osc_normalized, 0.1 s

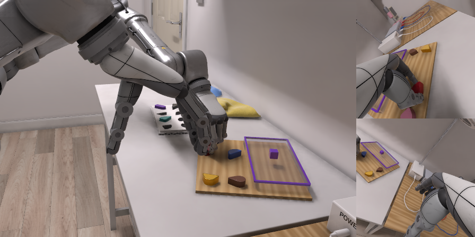R 504 -329 1022, 0 0 -100, 100 0 0, 104, tips 9 -10 133, 25 112 135, 7 113 135, -11 113 131. L 670 34 828, 2 -3 -100, -41 91 -3, 12, tips 15 -32 134, 16 -72 135, 7 -47 79, -11 -44 70. Base. Camera 469 -774 1235, 14 92 -37, 99 -14 2

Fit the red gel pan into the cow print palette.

[0.000, 0.000, 0.000, 0.000, 0.000, 0.000, -1.00, 0.000, 0.000, 0.000, 0.000, 0.000, 0.000, 0.000, 0.000, 0.000, 0.000, 0.000, 0.000, 0.001, 0.001, 0.016, 0.000, 0.000, 0.000, 1.00, 0.004, -0.009, -0.005, 0.003, 0.007, -0.002, 0.000, 0.000, 0.000, 0.000, 0.001, -0.009, 0.000, 0.000, 0.000]
